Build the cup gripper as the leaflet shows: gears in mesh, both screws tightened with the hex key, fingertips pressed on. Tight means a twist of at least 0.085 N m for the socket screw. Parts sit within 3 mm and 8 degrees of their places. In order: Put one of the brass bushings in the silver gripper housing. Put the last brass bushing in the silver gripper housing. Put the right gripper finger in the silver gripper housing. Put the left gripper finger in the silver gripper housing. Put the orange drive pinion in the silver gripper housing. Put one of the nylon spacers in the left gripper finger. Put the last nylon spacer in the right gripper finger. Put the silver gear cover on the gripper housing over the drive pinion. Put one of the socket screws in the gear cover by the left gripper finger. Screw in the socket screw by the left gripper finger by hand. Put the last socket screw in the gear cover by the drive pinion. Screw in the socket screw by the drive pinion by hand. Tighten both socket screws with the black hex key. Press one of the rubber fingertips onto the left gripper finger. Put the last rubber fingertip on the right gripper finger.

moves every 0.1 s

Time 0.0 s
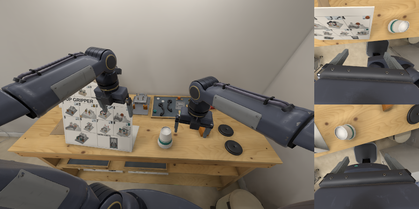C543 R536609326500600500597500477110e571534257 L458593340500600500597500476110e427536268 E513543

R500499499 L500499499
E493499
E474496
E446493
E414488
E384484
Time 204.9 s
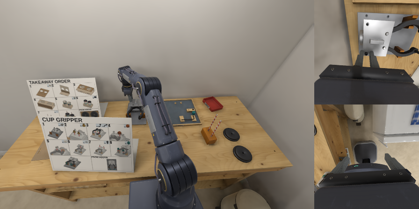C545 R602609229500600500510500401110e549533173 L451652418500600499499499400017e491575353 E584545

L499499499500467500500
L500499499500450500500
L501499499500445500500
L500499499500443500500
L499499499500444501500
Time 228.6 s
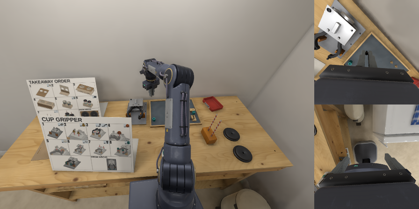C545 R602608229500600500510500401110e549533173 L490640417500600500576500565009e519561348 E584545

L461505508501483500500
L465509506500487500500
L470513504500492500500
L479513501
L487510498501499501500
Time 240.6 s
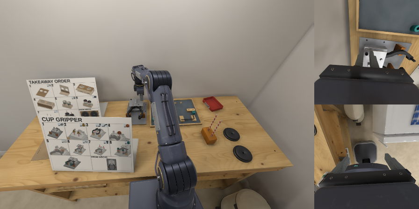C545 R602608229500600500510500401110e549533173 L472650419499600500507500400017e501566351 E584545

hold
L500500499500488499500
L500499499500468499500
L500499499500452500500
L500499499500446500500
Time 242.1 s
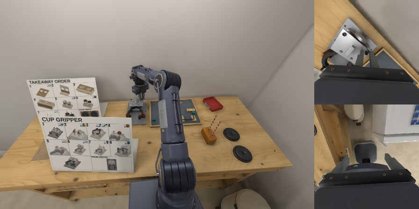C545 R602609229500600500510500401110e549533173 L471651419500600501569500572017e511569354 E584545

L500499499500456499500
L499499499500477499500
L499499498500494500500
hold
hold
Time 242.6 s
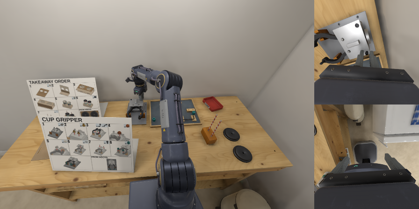C545 R602609229500600500510500401110e549533173 L471651419500600500535500594017e512570355 E584545

L500499499500501500497
hold
hold
hold
L499499499500500500497
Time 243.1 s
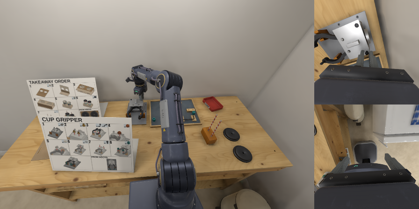C545 R602609229500600500510500401110e549533173 L471650419500600500536500593014e512570355 E584545

hold
L499499499501500500497
L500499499
hold
hold
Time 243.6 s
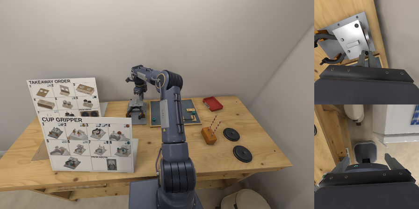C545 R602609229500600500510500401110e549533173 L471650419500600501536499593009e512570355 E584545

L500500499500511500500
L500500499500532500500
L500500499499548500500
L500500499499554500500
L500500499500555500500
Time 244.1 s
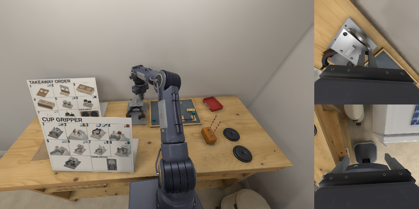C545 R602609229500600500510500401110e549533173 L471651419500600500581500559009e510569354 E584545

L500501499500554500500
L500501499500555500500
L500501499500554499500
L500500499500555499500
L501500499500554500500
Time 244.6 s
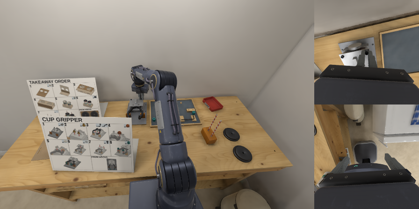C545 R602609229500600500510500401110e549533173 L471651419500600500597500477009e506568353 E584545

L501500500500555500500
L502500500500555500500
L502500499500555500500
L502500499500554500500
L502500499500544499508
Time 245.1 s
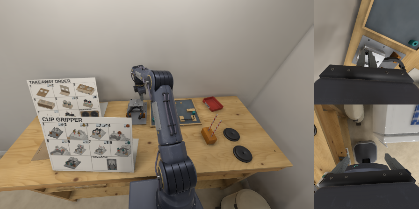C545 R602609229500600500510500401110e549533173 L471651419499600500527500404010e502567351 E584545

L501500499500523499500
hold
hold
L500499499500488500500
L499499499500468500500
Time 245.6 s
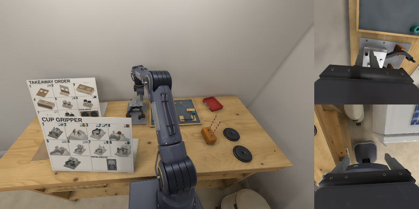C545 R602609229500600500510500401110e549533173 L472651419500600500508500400017e501567351 E584545

L500499499500452500500
L500498499500445500500
L500499499500445500500
L499499499500446500500
L499500499500446500500
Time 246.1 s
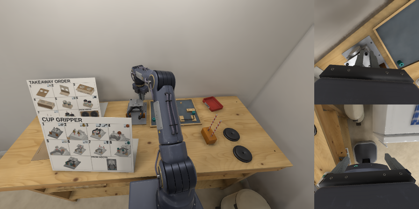C545 R602609229500600500510500401110e549533173 L472651419500600500580500440017e505568353 E584545

L500500499500445500500
L500500499500445500500
L499500499501445500500
L498500499501445500500
L499499498500445500500
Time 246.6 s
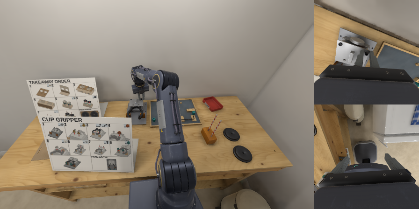C545 R602609229500600500510500401110e549533173 L471651419500600501591500541017e509569354 E584545

L500499498500445500500
L500498499500444500500e510506504
L499499499500457500500
L499499499500478499500
hold
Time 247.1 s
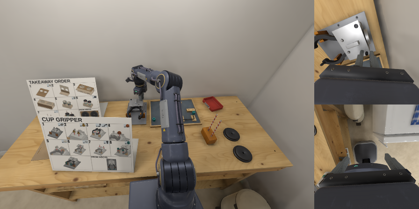C545 R602608229500600500510500401110e549533173 L471651419500600500537500593017e512571355 E584545

hold
L500499499
L500499499501500501497
hold
L500499499500500500500
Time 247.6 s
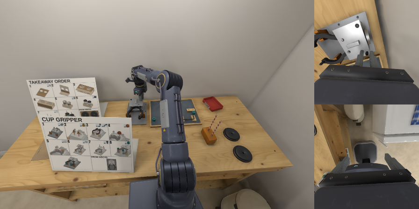C545 R602608229500600500510500401110e549533173 L471651419500600501535499594017e512570355 E584545

hold
L499499499500501500497
hold
L500499499500500500497
L500499499
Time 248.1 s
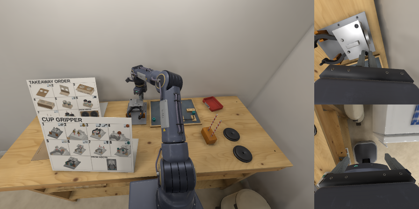C545 R602608229500600500510500401110e549533173 L471651419500600500536500593009e512570355 E584545

hold
hold
L500499498500511500500
L500499498500532500500
L500499498500548500500
L500499498500554500500
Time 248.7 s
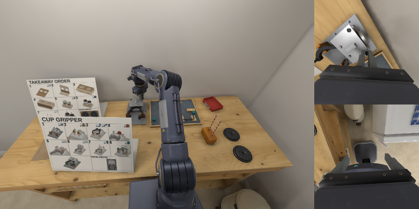C545 R602608229500600500510500401110e549533173 L471651419500600501560500580009e511569354 E584545

L500499499500555500500
L501499499499556500500
L501499499500555500500
L501499499500555500500
L501499499500554500500
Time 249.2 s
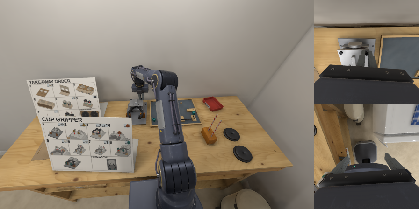C545 R602608229500600500510500401110e549533173 L471651419500600501599500486009e507568353 E584545

L501499499500555500500
L500499499500555499500
L500499499500555499500
L501499499500554500500
L501499499500554500500
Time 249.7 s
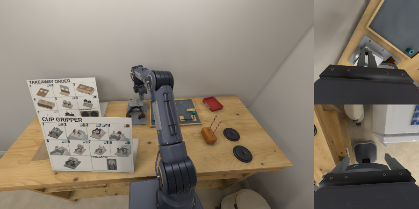C545 R602608229500600500510500401110e549533173 L471651419500600500544500410009e503567352 E584545

L501499499500543500508
L501499499500523500500
hold
hold
hold
